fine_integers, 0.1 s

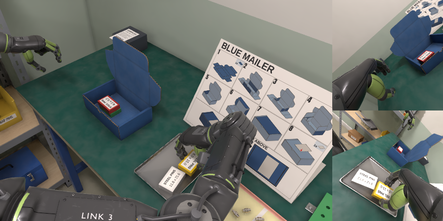R 515 -295 846, 0 3 -100, 5 100 3, 41, tips 16 15 124, 23 70 125, 6 71 125, -10 41 57, -22 41 51. L 489 283 951, 35 -13 -93, -87 32 -37, 46, tips 15 -16 124, 24 -77 125, 6 -77 125, -10 -40 66, -21 -39 59. Base. Camera 84 -545 1506, 57 45 -69, 61 -79 0
51455,-29494,84598,-860,-31389,-445,4105,1553,1474,12411,2326,7048,12493,648,7110,12479,-1026,4140,5672,-2165,4147,5142,48878,28333,95109,-16504,23728,-4502,4630,1467,-1591,12395,2364,-7744,12547,618,-7699,12515,-998,-4017,6600,-2141,-3902,5913,0,0,0

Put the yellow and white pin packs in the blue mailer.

47706,-28991,84996,792,-31402,-586,2652,1637,3077,12186,2324,6251,12392,647,6401,12279,-1049,4157,5664,-2111,4106,5157,48702,28349,95180,-16505,23723,-4506,4602,1537,-1686,12475,2334,-7752,12476,615,-7704,12511,-1000,-4021,6616,-2117,-3957,5870,-30,-10,-3
